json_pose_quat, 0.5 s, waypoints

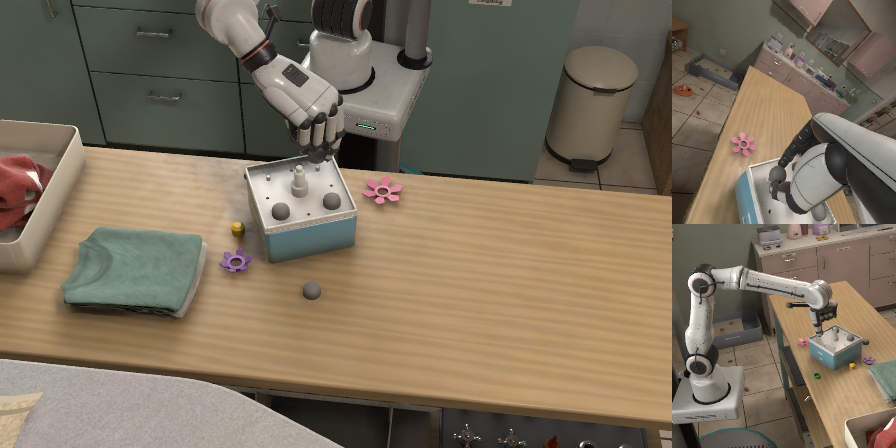R 561 121 140, 1 10 -99, 18 98 10, 13, tips 21 41 176, 22 86 178, 10 64 89, -14 61 80, -31 59 72. Camera 1607 500 1087, -66 -22 -72, -32 95 1
{"arm": {"position": [0.561, 0.121, 0.140], "rotation": [0.003, 0.088, 0.995, 0.051], "gripper": 0.013, "thumb": [0.021, 0.041, 0.176], "index": [0.022, 0.086, 0.178], "middle": [0.010, 0.064, 0.089], "ring": [-0.014, 0.061, 0.080], "little": [-0.031, 0.059, 0.072]}}

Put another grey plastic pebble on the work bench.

{"arm": {"position": [0.638, 0.121, 0.175], "rotation": [0.003, 0.088, 0.996, 0.032], "gripper": 0.000, "thumb": [0.023, 0.053, 0.173], "index": [0.024, 0.072, 0.174], "ring": [-0.015, 0.060, 0.080]}}
